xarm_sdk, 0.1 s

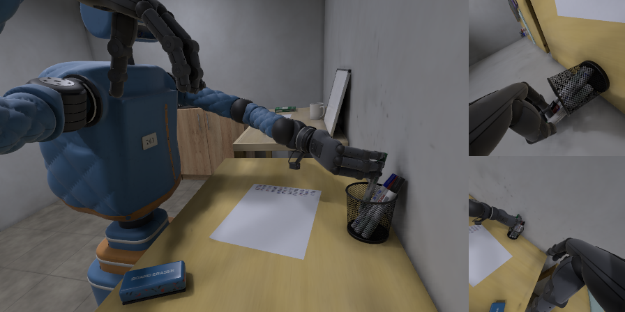R 424 -381 1096, 0 0 -100, 100 0 0, 96, tips 17 -13 122, 29 106 124, 6 107 125, -18 107 121. L 753 -147 887, 98 0 -21, 0 100 0, 8, tips 17 -31 124, 24 -56 124, 6 -55 125, -13 -50 121. Camera 615 -683 1100, -27 91 -32, 96 26 -9
right.set_servo_cartesian([424.0, -381.2, 1095.6, -180.0, -0.1, 90.0])
right.set_gripper_position(850)
right.move_thumb(16.8, -12.6, 122.0)
right.move_index(29.1, 105.9, 123.5)
right.move_middle(5.6, 106.9, 124.6)
right.move_ring(-18.0, 106.8, 121.1)
left.set_servo_cartesian([752.7, -147.5, 887.1, 179.6, 77.8, 179.7])
left.set_gripper_position(71)
left.move_thumb(17.2, -30.9, 124.0)
left.move_index(24.3, -56.4, 124.4)
left.move_middle(5.6, -54.5, 124.5)
left.move_ring(-12.9, -50.3, 120.6)

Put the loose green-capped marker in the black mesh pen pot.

right.set_servo_cartesian([424.1, -381.3, 1095.5, -180.0, 0.0, 90.0])
left.set_servo_cartesian([752.6, -147.7, 887.1, 179.4, 77.8, 179.5])
left.set_gripper_position(0)
left.move_thumb(18.2, -42.9, 120.0)
left.move_index(23.3, -49.4, 121.4)
left.move_middle(5.6, -51.5, 122.5)
left.move_ring(-13.0, -48.5, 119.8)
